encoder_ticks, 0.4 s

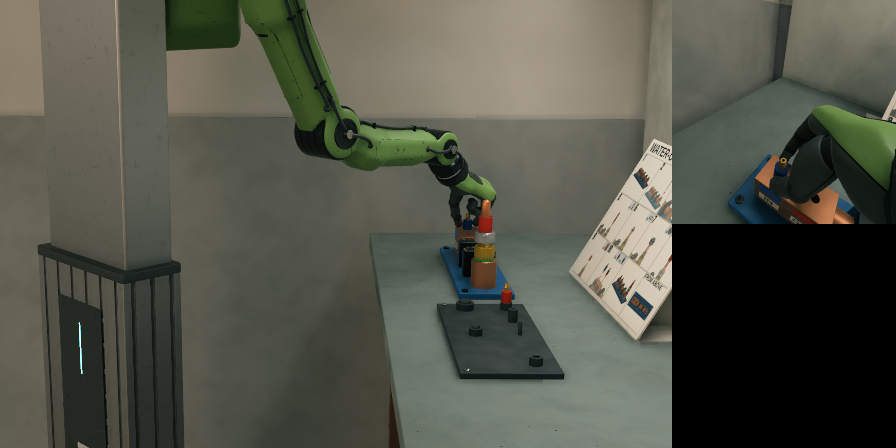R joints 22 0 63 -40 37, 645 -139 80, 22 36 -91, 88 -48 2, 10, tips 16 30 124, 15 66 125, 7 45 63, -10 43 56. Torso joints 914. Base. Camera -1082 -1558 560, 68 71 -22, 72 -69 1
2297,2049,2765,1590,2465,10,16,30,124,15,66,125,7,45,63,-10,43,56,914,0,0,2048

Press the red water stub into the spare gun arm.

2288,2055,2790,1573,2479,19,15,23,124,14,70,125,7,43,73,-10,40,64,914,0,0,2048
